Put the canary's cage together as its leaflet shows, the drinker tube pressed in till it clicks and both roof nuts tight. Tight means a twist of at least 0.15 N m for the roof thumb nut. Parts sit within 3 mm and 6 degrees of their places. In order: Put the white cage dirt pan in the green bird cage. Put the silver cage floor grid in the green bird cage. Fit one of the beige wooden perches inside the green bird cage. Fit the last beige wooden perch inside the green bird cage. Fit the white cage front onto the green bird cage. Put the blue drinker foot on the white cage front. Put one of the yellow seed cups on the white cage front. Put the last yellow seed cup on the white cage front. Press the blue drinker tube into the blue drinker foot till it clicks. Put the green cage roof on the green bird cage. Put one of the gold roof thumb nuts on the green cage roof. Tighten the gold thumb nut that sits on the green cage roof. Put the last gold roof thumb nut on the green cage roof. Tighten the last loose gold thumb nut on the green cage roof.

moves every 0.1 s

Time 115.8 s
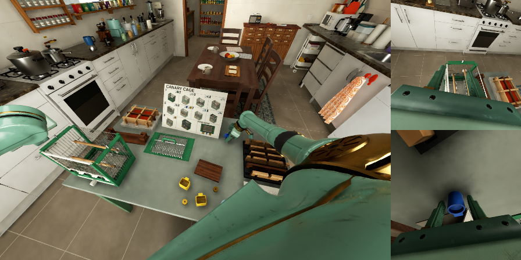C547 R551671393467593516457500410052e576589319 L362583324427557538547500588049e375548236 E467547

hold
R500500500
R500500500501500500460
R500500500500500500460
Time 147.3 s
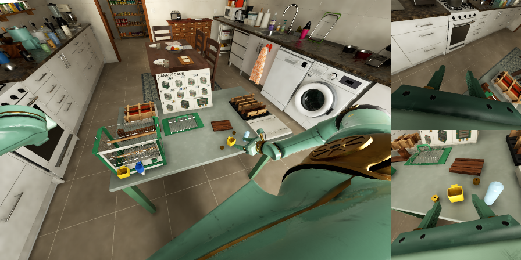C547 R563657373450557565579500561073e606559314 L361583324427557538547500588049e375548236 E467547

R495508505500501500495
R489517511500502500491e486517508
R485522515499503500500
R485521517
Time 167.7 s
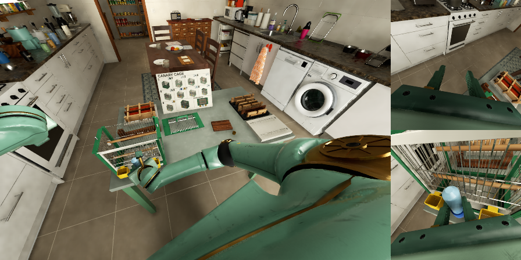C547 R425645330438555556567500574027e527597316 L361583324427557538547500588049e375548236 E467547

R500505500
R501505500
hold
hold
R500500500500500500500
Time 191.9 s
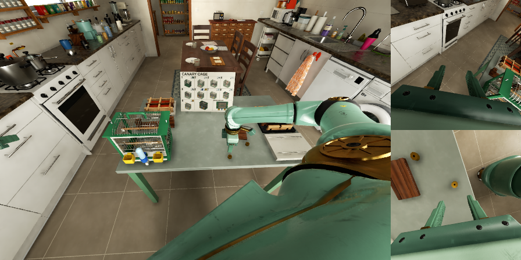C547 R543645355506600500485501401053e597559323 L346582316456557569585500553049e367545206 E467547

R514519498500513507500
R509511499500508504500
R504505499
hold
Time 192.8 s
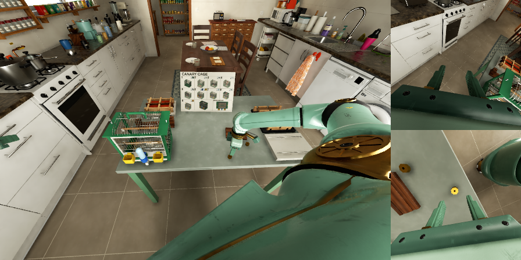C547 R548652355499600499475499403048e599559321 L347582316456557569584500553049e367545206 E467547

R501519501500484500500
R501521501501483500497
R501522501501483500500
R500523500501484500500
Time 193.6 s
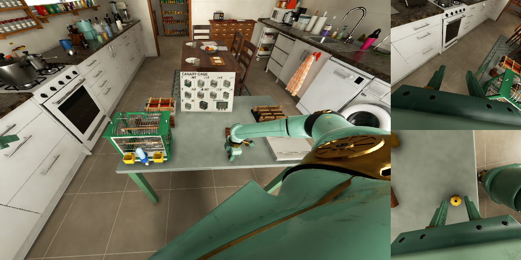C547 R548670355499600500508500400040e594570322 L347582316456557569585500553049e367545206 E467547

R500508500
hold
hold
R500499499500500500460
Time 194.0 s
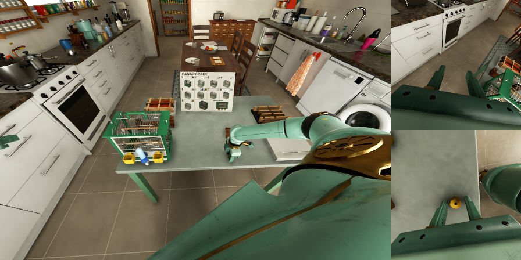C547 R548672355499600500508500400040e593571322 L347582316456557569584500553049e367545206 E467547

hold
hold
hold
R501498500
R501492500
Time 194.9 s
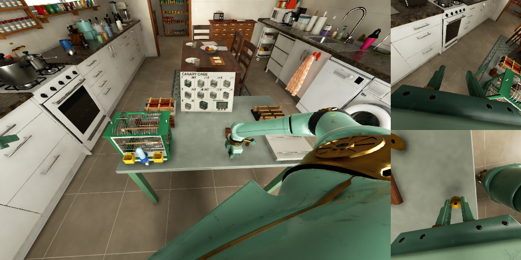C547 R548664355500600500508500400022e596566321 L347582316456557569584500553049e367545206 E467547

R500486500
R500493500
hold
hold
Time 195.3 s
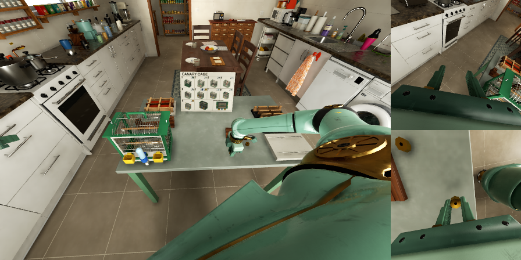C547 R548660355500600500508500400022e597564321 L347582316456557569584500553049e367545206 E467547

hold
R492489502500495500500
R483478504499489501500
R473466507499483502500
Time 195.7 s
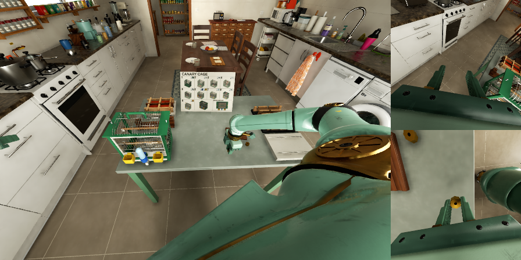C547 R543655356499600499518499402022e596563322 L347582316456557569584500554049e367545206 E467547

R465459508498478502500
R459454510498474502500
R455455511498471502500
R452458512499469503500
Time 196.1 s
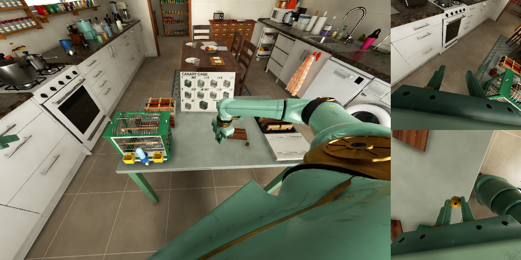C547 R526636361496600496554499416022e590562328 L347582316456557569584500554049e367545206 E467547

R450462511499467503500
R449466511500465503500
R449468510500465503500
R451468508501465503500
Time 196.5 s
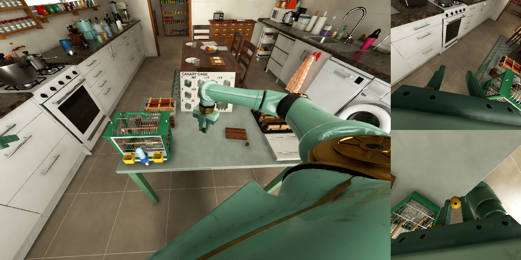C547 R505622365495600493588501453022e574564336 L347582316456557569584500554049e367545206 E467547

R452467507502465502500
R454468506502464502500
R456470505503464502500
R458474504503465501500
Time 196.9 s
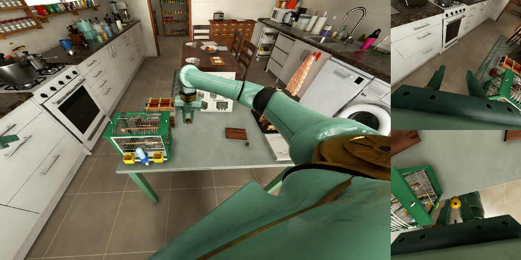C547 R486609368496600494600505503022e556561341 L347582316456557569584500554049e367545206 E467547

R460479502504465500500
R462486501504466500500
R465493500504467500500
R471498499504472500500
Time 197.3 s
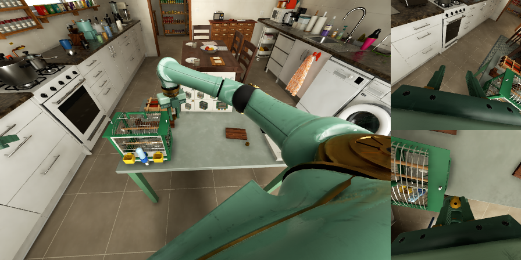C547 R471605369499600497587503550022e539559342 L347582316456557569584500554049e367545206 E467547

R478501498503477499500
R485502499502484499500
R490501499502489500500
R495500499
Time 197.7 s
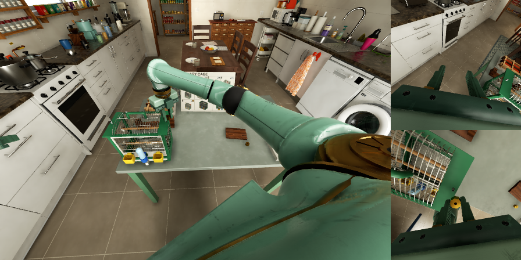C547 R464605368500600500574500567022e530560340 L347582316456557569584500553049e367545206 E467547

hold
R500500500500500500500
hold
hold
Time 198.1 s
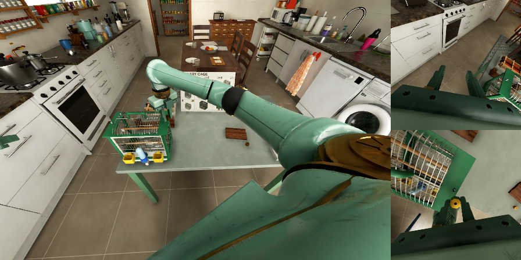C547 R464605368500600500574500568022e530560340 L347582316456557569585500553049e367545206 E467547

hold
R497501504
R493503508
R492506507
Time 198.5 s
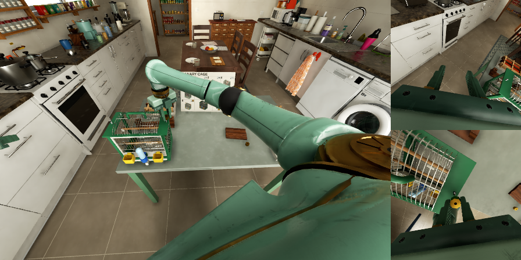C547 R462606371500600500574500568022e527560340 L347582316456557569584500554049e367545206 E467547

R494506505
R498504502
hold
hold
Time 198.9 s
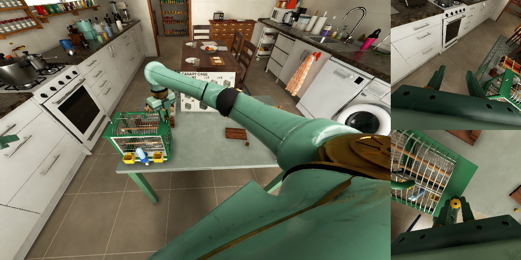C547 R461608371500600500574500568022e525560339 L347582316456557569584500553049e367545206 E467547

hold
hold
R500501500
R500503500
R500505499
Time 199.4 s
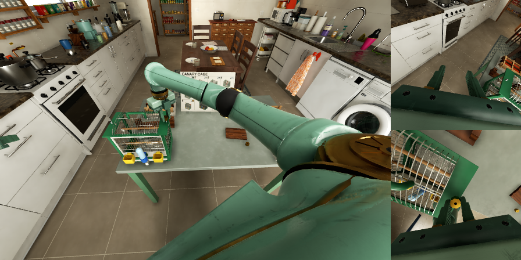C547 R461609371500600500574500568022e525561339 L347582316456557569584500553049e367545206 E467547

R501505500
R501504500
R501504500
R500504499
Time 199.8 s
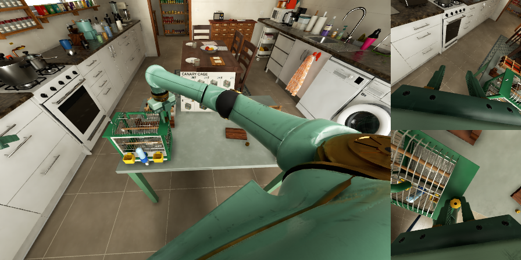C547 R461611372500600500574500568022e525562338 L347582316456557569584500553049e367545206 E467547

R500505499
R500505500
R500500500
hold
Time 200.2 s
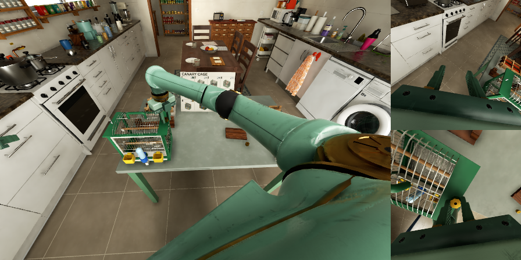C547 R461611372500600500574500568022e525562338 L347582316456557569584500553049e367545206 E467547

hold
hold
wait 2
R500500500500503500500
R500500500500519500500
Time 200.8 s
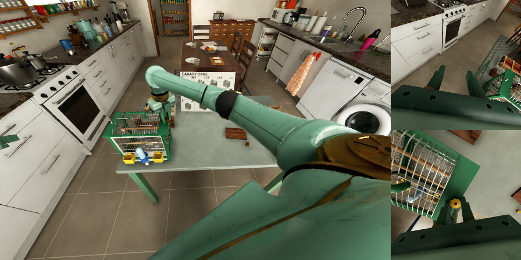C547 R461611372500600500575500567022e525562338 L347582316456557569584500553049e367545206 E467547

R500500500501537500500
R500500500501549500500
R500500500500553500500
R500500500500554500500
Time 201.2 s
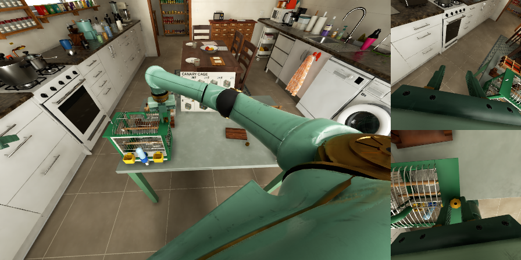C547 R461611371500600500600500510022e525561339 L347582316456557569584500553049e367545206 E467547

R500501500500554500500
R500501500500554500500
R500501500500554500500
R501500501500554500500
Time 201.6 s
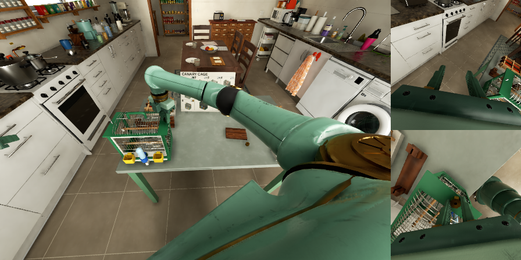C547 R460611371500600500577500437022e525559339 L347582316456557569584500553049e367545206 E467547

R501500501500554500500
R501500501500554500500
R502500500500554500500
R502500500500554500500
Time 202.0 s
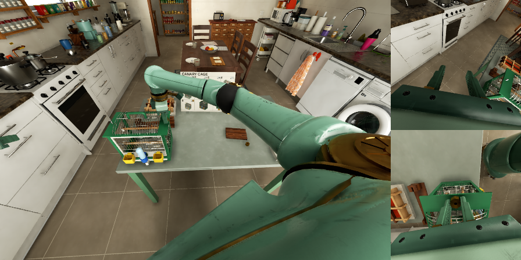C547 R460611372500600500511500401022e525557340 L347582316456557569584500553049e367545206 E467547

R502500500500554500500
R502500500500554500500
R502500500500554500500
R502500500500554500500
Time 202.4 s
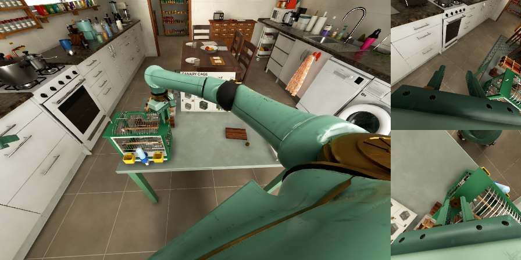C547 R460612372500600500438500422022e525555340 L347582316456557569584500553049e367545206 E467547

R502500499500554500500e503492502
R502500499500554500500
R502500499500554500500
R502500499500554500500
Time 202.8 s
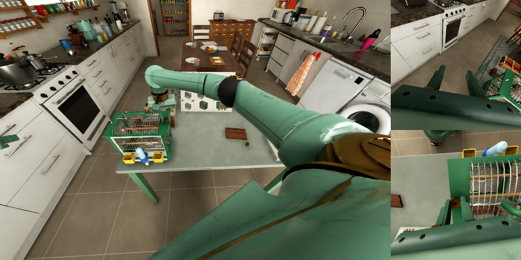C547 R461612372500600500401500489022e526552341 L347582316456557569584500553049e367545206 E467547

R502500498500554500500
R501500498500554500500
R501500498500552500500
R501499498500543500500
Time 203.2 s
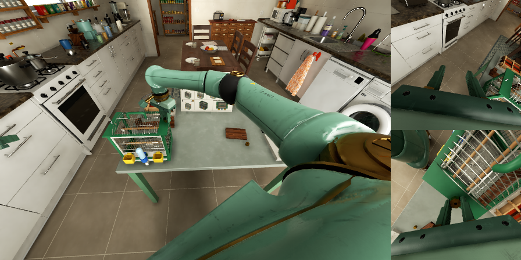C547 R461612372500600500421500561022e526550341 L347582316456557569584500553049e367545206 E467547

R501499498500533500500
R500498499500519500500
R500497499
R500496499
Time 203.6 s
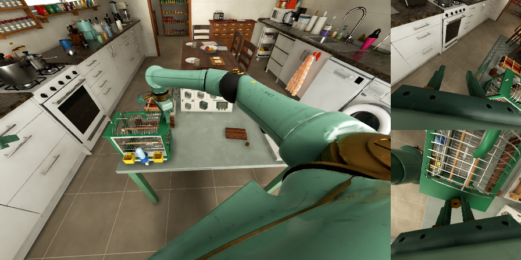C547 R461612372500600500444500583022e526548342 L347582316456557569584500553049e367545206 E467547

hold
hold
hold
hold
R501499499
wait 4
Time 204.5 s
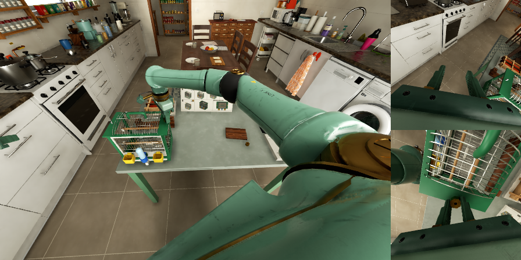C547 R461612372500600500443500582022e527548342 L347582316456557569584500553049e367545206 E467547

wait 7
R500499499500500500515
R500499499500500500512
hold
R501500500
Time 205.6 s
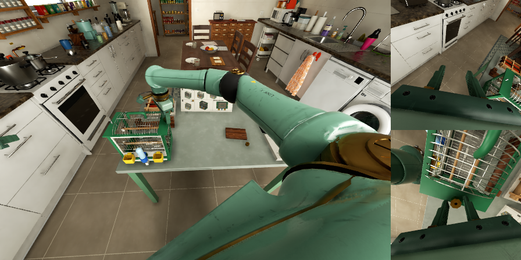C547 R461612372500600500443500582034e527548342 L347582316456557569584500553049e367545206 E467547

R501500500500498500500
R501498500500483500500
R500496499500464500500
R500497499500450500500
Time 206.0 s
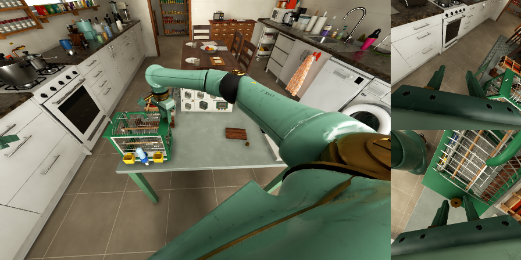C547 R461611372500600500419500559034e527549342 L347582316456557569585500553049e367545206 E467547

R500499499500445500500
R500500499500443500500
R500500500500443500500
R500501499500443500500
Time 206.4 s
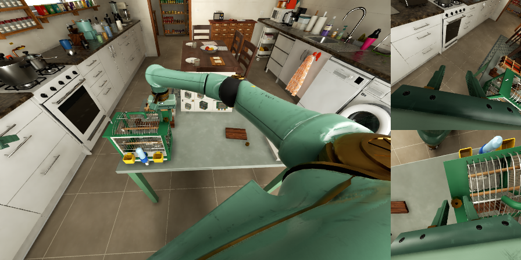C547 R461611372499600500402499481034e527552341 L347582316456557569585500553049e367545206 E467547

R500500499500443500500
R500500499500442500500
R500500500500442500500
R500500500500443500500
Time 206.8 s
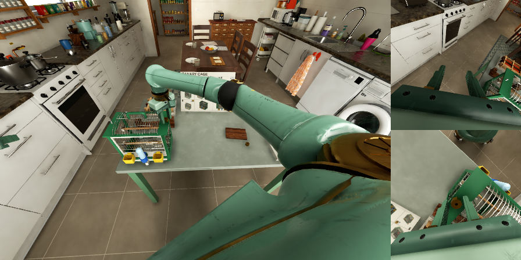C547 R461611372500600499448499415034e526555340 L347582316456557569584500553049e367545206 E467547

R501500500500443500500
R501500499501443500500
R500500499501443500500
R500499500500442500500
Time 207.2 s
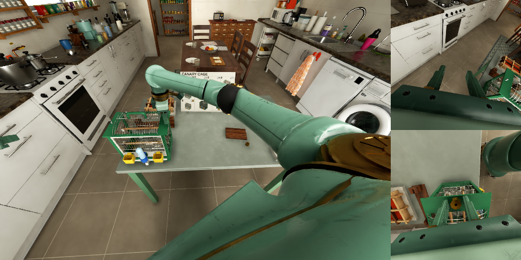C547 R461611372500600500528500404034e526558340 L347582316456557569585500553049e367545206 E467547

R500500500500442500500
R500500499500443500500
R500500499501443500500
R500500499501443500500
